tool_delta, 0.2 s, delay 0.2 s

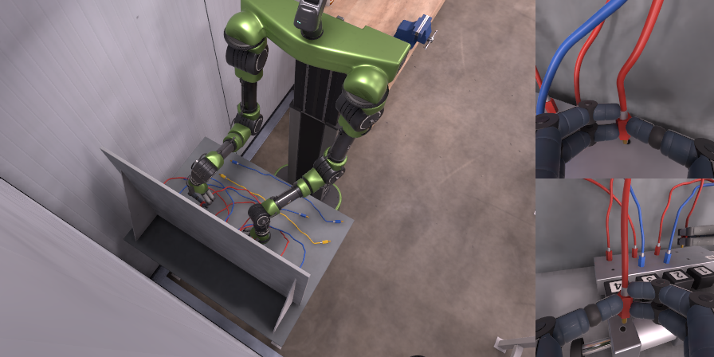R -318 1607 629, 9 93 -37, 87 -25 -42, 4, tips 0 -10 127, 12 11 130, -12 11 131. L -135 1782 508, -48 88 -4, 72 37 -58, 4, tips 0 10 125, 12 -12 130, -12 -11 131. Base. Camera 2692, -3 91 42, 100 3 0

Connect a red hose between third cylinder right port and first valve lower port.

R497500502502500496496t500513492i500488493m500486491 L502505511496501504496t500488493i500512493m500513492 B500500500
